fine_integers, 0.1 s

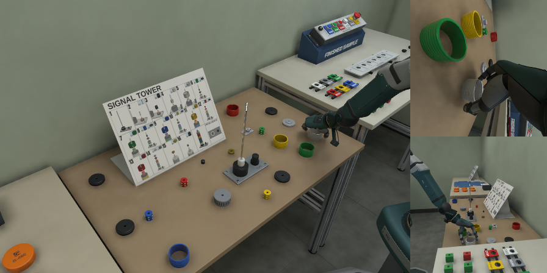R 91 -555 27, -43 -38 -82, 67 -74 0, 47, tips 15 5 124, 15 89 126, 6 44 74. Base. Camera 769 405 827, -17 -78 -61, -98 22 1
9100,-55518,2726,26210,10097,-8254,4662,1504,459,12426,1495,8856,12563,611,4387,7382,0,0,0

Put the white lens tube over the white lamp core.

9101,-55525,2715,26195,10112,-8234,4239,1504,959,12426,1495,8456,12563,636,4405,7348,-1,0,-1
